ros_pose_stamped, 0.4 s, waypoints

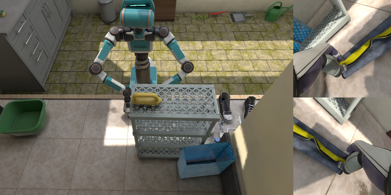R 547 -89 33, -16 0 -99, 99 1 -16, 2, tips 16 42 119, 21 59 122, 4 59 122, -12 57 120, -28 59 108. L 544 137 33, -16 0 -99, -99 -1 16, 3, tips 16 -41 119, 21 -58 122, 4 -58 122, -13 -56 120, -28 -58 108. Camera 1451 116 1580, -57 -3 -82, -2 100 -3
right_pose: {position: {x: 0.5473, y: -0.0888, z: 0.0326}, orientation: {x: -0.701, y: -0.708, z: 0.059, w: 0.058}}
right_gripper: {position: 0.0024}
right_thumb: {thumb_x: 0.0156, thumb_y: 0.0419, thumb_z: 0.1194}
right_index: {index_x: 0.0212, index_y: 0.0592, index_z: 0.1219}
right_middle: {middle_x: 0.0041, middle_y: 0.0594, middle_z: 0.1219}
right_ring: {ring_x: -0.0124, ring_y: 0.0574, ring_z: 0.1200}
right_little: {little_x: -0.0281, little_y: 0.0593, little_z: 0.1078}
left_pose: {position: {x: 0.5443, y: 0.1371, z: 0.0326}, orientation: {x: 0.709, y: -0.700, z: -0.060, w: 0.057}}
left_gripper: {position: 0.0026}
left_thumb: {thumb_x: 0.0160, thumb_y: -0.0406, thumb_z: 0.1194}
left_index: {index_x: 0.0208, index_y: -0.0581, index_z: 0.1217}
left_middle: {middle_x: 0.0042, middle_y: -0.0583, middle_z: 0.1221}
left_ring: {ring_x: -0.0125, ring_y: -0.0561, ring_z: 0.1203}
left_little: {little_x: -0.0282, little_y: -0.0578, little_z: 0.1077}

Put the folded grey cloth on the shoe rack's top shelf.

right_pose: {position: {x: 0.5479, y: -0.0888, z: 0.0326}, orientation: {x: -0.704, y: -0.711, z: 0.000, w: -0.004}}
right_gripper: {position: 0.0436}
right_thumb: {thumb_x: 0.0146, thumb_y: 0.0179, thumb_z: 0.1224}
right_index: {index_x: 0.0212, index_y: 0.0762, index_z: 0.1229}
right_middle: {middle_x: 0.0041, middle_y: 0.0765, middle_z: 0.1227}
right_ring: {ring_x: -0.0124, ring_y: 0.0774, ring_z: 0.1194}
right_little: {little_x: -0.0274, little_y: 0.0790, little_z: 0.1070}
left_pose: {position: {x: 0.5454, y: 0.1376, z: 0.0321}, orientation: {x: 0.712, y: -0.702, z: 0.001, w: -0.003}}
left_gripper: {position: 0.0434}
left_thumb: {thumb_x: 0.0152, thumb_y: -0.0185, thumb_z: 0.1216}
left_index: {index_x: 0.0210, index_y: -0.0764, index_z: 0.1225}
left_middle: {middle_x: 0.0042, middle_y: -0.0763, middle_z: 0.1231}
left_ring: {ring_x: -0.0126, ring_y: -0.0767, ring_z: 0.1195}
left_little: {little_x: -0.0278, little_y: -0.0784, little_z: 0.1071}
